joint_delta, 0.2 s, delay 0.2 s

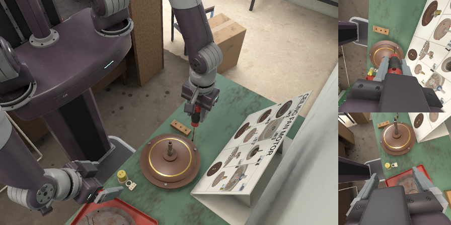R joints 21 19 47 96 54 43 -156, 373 -179 205, 4 57 -82, 100 -7 0, 94. L joints -7 24 31 92 0 33 101, 449 139 228, 0 0 -100, 100 7 0, 33. Torso joints 853. Base. Camera 679 -282 865, -38 47 -80, 78 63 0

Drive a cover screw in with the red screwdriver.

L491541490458499511740490 B500500500
